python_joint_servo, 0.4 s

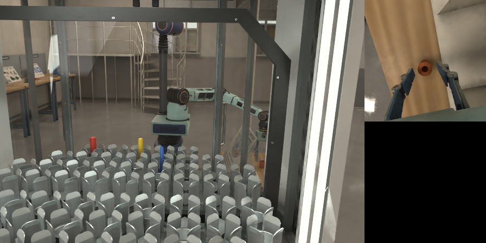R joints -50 92 -72 83 -95 -68 53, 586 77 64, 1 -10 -99, -99 -10 0, 63. Torso joints 459. Base. Camera 214 -1937 779, -8 97 -23, 100 8 2
arm.servo_j([-0.879, 1.598, -1.249, 1.449, -1.667, -1.183, 0.925])
arm.gripper.move(0.063)
torso.move(0.459)
base.move(0.000, 0.000, 0.000)

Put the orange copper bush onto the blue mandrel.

arm.servo_j([-0.874, 1.610, -1.239, 1.443, -1.654, -1.170, 0.923])
